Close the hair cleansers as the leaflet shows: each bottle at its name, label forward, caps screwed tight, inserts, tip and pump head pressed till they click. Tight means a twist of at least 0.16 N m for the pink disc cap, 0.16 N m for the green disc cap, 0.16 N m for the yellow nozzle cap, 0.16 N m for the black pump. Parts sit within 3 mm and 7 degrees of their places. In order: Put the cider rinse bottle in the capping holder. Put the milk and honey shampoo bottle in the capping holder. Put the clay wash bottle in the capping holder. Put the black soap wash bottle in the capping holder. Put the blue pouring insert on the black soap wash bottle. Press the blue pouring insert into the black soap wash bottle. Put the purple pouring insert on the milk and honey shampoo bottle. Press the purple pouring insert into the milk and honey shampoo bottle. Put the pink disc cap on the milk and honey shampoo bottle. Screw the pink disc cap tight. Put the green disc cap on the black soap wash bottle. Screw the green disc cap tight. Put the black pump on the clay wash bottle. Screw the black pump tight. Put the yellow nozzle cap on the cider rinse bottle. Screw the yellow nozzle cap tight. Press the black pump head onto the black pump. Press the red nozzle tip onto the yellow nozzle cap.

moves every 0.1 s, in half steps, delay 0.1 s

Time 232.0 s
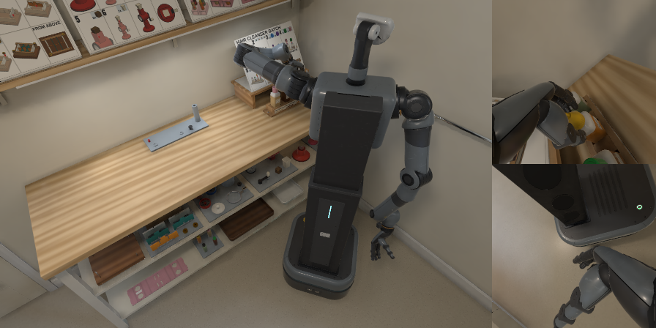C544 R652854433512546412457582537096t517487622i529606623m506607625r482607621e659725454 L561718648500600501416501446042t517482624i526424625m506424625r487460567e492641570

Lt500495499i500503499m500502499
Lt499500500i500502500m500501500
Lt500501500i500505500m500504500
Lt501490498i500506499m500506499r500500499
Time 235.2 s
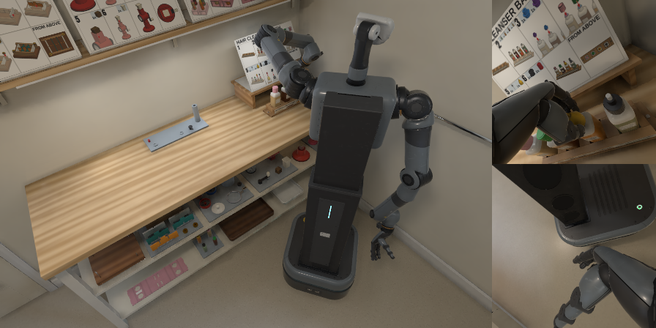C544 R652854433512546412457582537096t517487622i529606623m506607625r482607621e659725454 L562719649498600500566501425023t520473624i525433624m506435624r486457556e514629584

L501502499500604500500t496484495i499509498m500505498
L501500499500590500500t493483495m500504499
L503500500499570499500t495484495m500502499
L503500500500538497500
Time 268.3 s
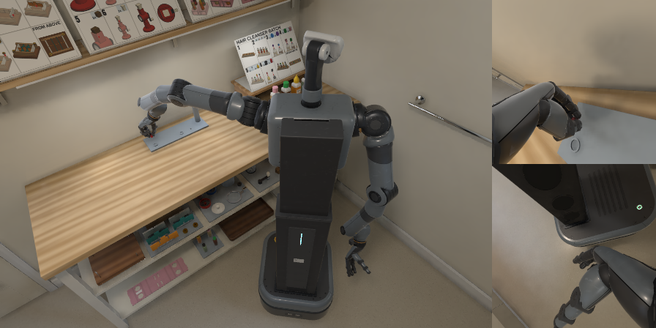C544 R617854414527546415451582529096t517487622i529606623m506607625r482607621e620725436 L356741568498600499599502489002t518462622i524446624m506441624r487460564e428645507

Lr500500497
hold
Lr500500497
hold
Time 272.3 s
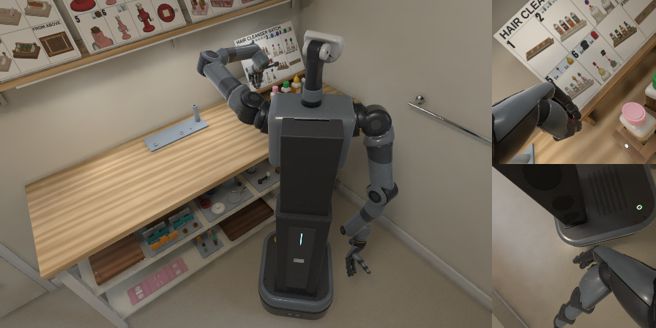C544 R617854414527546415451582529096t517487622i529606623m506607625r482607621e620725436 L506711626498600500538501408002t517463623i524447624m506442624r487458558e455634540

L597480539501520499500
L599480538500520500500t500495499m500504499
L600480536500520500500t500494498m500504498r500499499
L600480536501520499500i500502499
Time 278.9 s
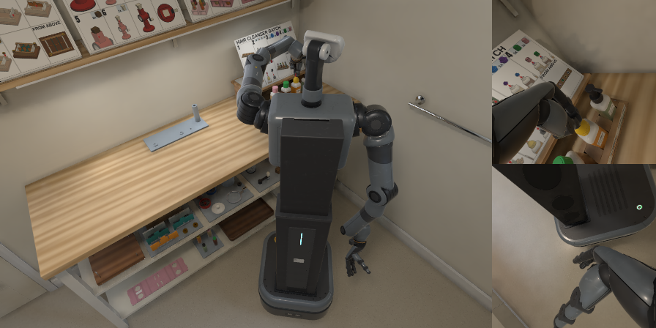C544 R617854414527546415451582529096t517487622i529606623m506607625r482607621e620725436 L563710649501600504500504400000t516459622i523455622m506443624r486457556e502649557

Lt500501500i500498500m500499500
L500498500t500501499i500497500m500498499
L500496500t500502499i500496500m500498499
L500484500t501508500i501485502m500492499r500501503
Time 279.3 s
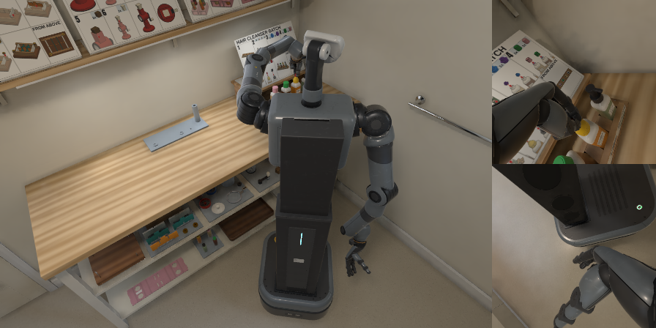C544 R617854414527546415451582529096t517487622i529606623m506607625r482607621e620725436 L563710649501600504500504400000t516461622i524453622m506440624r486457556e502648557

L497470497t501513501i502482502m500489500r500502506
L492454480t501512502i501486502m500492501r500502507
L486446460i501491501m500497501r500501506
L476448442r500501504
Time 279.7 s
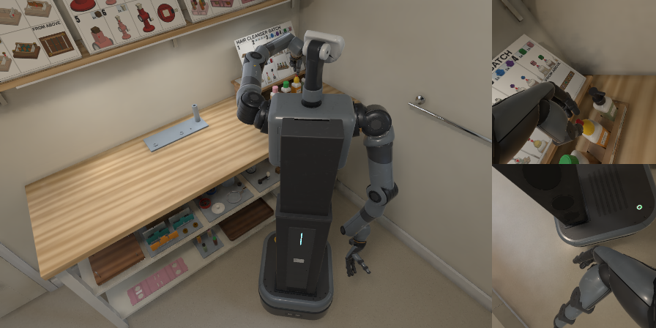C544 R617854414527546415451582529096t517487622i529606623m506607625r482607621e620725436 L562704647501600504500504400023t517472623i525436624m506430624r487459562e499645557

L472454426i500497500m500501500r500500503
L468456419e427444477
L468458419
L472466429
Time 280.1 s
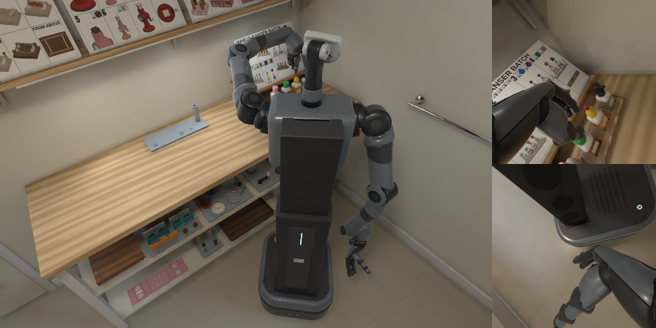C544 R617854414527546415451582529096t517487622i529606623m506607625r482607621e620724437 L556694633502600505500505400028t517476624i525432624m506431625r487460566e484633553

L478476443
L488484467
hold
hold
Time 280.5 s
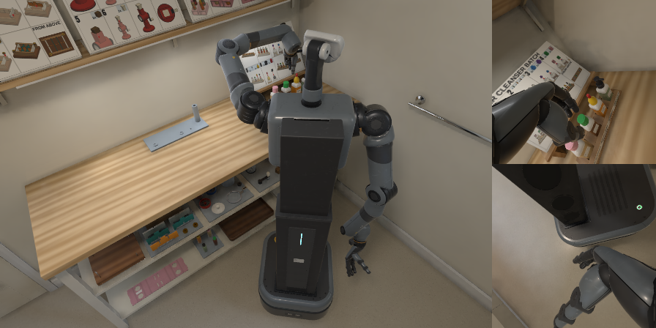C544 R617854414527546415451582529096t517487622i529606623m506607625r482607621e619724437 L552688621502600504500504400028t517476624i526431624m506431625r487459566e474627549

hold
hold
L499500499
hold
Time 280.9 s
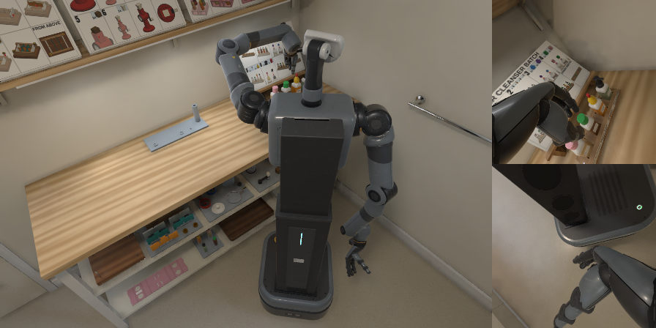C544 R617854414527546415451582529096t517487622i529606623m506607625r482607621e619724437 L552688621501600504500504400028t517476624i526431624m506431625r487459566e474627549

hold
hold
hold
hold
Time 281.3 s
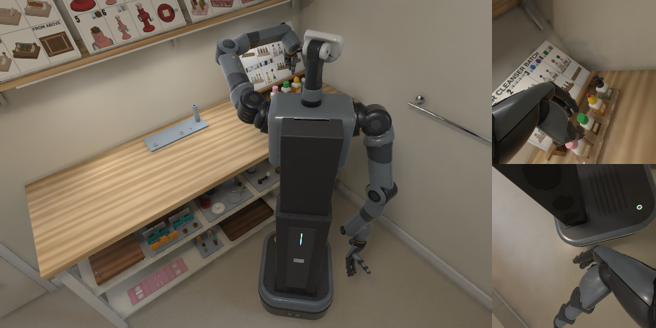C544 R617854414527546415451582529096t517487622i529606623m506607625r482607621e619724437 L552688621501600504500504400028t517476624i526431624m506431625r487459566e474627549

hold
hold
hold
hold
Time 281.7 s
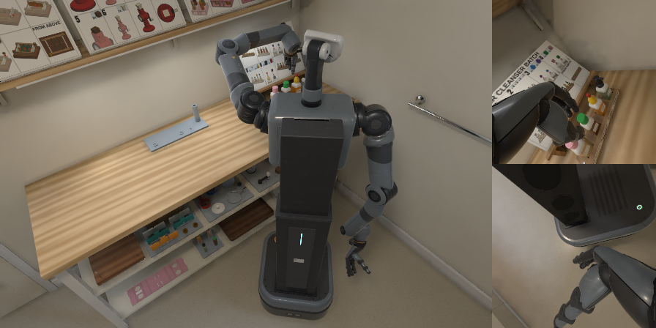C544 R617854414527546415451582529096t517487622i529606623m506607625r482607621e619724437 L552688621501600504500504400028t517476624i526431624m506431625r487459566e474627549

done
